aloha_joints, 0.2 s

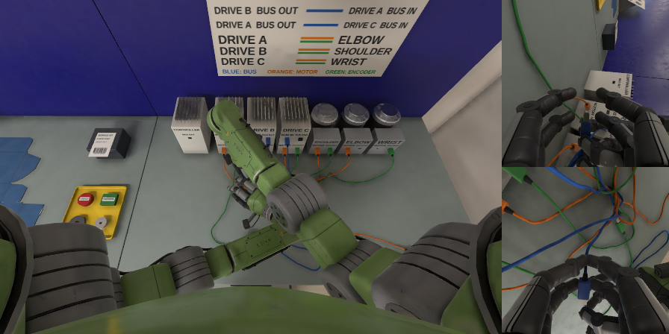R joints -33 7 64 19 117 144 -62, 435 6 948, -25 -27 -93, -76 -54 36, 0, tips 19 -2 146, 18 7 147, -18 11 146, -18 -15 146. L joints -64 -21 56 43 -11 -137 -18, 388 51 942, 60 71 -38, 24 29 93, 25, tips 19 21 146, 18 -20 146, -18 -22 146, -18 22 146. Torso joints 821. Base. Head 0 62. Camera 97 0 1648, 47 0 -88, 0 -100 0
[-1.124, -0.360, 0.981, 0.746, -0.191, -2.383, -0.309, 0.20, 0.019, 0.021, 0.146, 0.018, -0.020, 0.146, -0.018, -0.022, 0.146, -0.018, 0.022, 0.146, -0.578, 0.127, 1.111, 0.332, 2.049, 2.517, -1.074, 0.00, 0.019, -0.002, 0.146, 0.018, 0.007, 0.147, -0.018, 0.011, 0.146, -0.018, -0.015, 0.146, 0.821, 0.000, 0.000, 0.000, 0.002, 1.080]

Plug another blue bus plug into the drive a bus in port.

[-1.124, -0.360, 0.981, 0.746, -0.191, -2.383, -0.310, 0.22, 0.019, 0.022, 0.146, 0.018, -0.022, 0.147, -0.018, -0.023, 0.147, -0.018, 0.023, 0.146, -0.577, 0.128, 1.110, 0.332, 2.050, 2.517, -1.075, 0.00, 0.018, 0.029, 0.123, 0.018, -0.038, 0.111, -0.018, -0.031, 0.115, -0.018, 0.030, 0.115, 0.821, 0.000, 0.000, 0.000, 0.003, 1.079]
